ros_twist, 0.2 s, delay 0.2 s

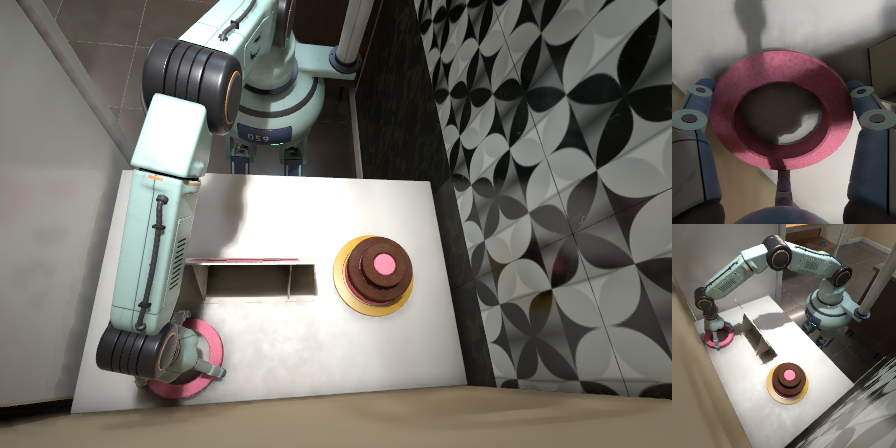R 622 -142 19, 0 0 -100, -56 83 0, 142, tips 0 -84 145, 68 39 147, -71 41 146. Base. Camera 663 33 792, -39 17 -91, 5 98 17

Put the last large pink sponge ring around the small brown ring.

twist: {linear: {x: -0.004, y: 0.005, z: 0.083}, angular: {x: 0.00, y: 0.00, z: 0.00}}
gripper: {position: 0.132}
thumb: {thumb_x: 0.000, thumb_y: 0.000, thumb_z: 0.000}
index: {index_x: 0.000, index_y: 0.000, index_z: 0.000}
middle: {middle_x: 0.000, middle_y: 0.000, middle_z: 0.000}
cmd_vel: {linear: {x: 0.000, y: 0.000}, angular: {z: 0.00}}
